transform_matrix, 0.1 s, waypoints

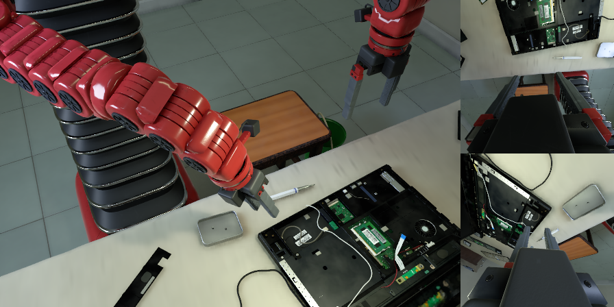R 665 181 132, 6 41 -91, -84 -47 -27, 30. L 598 439 234, 0 0 -100, 0 -100 0, 80. Camera 1018 -49 763, -60 27 -75, 43 91 -1
right matrix: 0.539 -0.840 0.058 0.665 -0.779 -0.472 0.412 0.181 -0.319 -0.268 -0.909 0.132; gripper: 0.030
left matrix: 1.000 0.001 -0.002 0.598 0.001 -1.000 -0.002 0.439 -0.002 0.002 -1.000 0.234; gripper: 0.080

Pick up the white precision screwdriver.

right matrix: 0.376 -0.924 0.062 0.645 -0.822 -0.302 0.484 0.220 -0.429 -0.233 -0.873 0.112
left matrix: 1.000 0.001 -0.002 0.599 0.001 -1.000 -0.002 0.439 -0.002 0.002 -1.000 0.234
